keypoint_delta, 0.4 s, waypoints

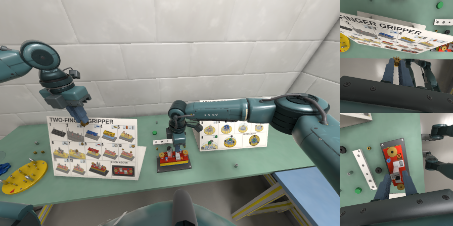R 30 450 321, 0 100 0, 13 0 -99, 29. L -316 268 306, 0 100 0, 100 0 -9, 12. Base. Head 5 38. Camera 597, 0 62 79, 100 0 0

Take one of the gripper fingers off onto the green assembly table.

R500526500499500501500500501 L500500500488501501512501499 B500500500
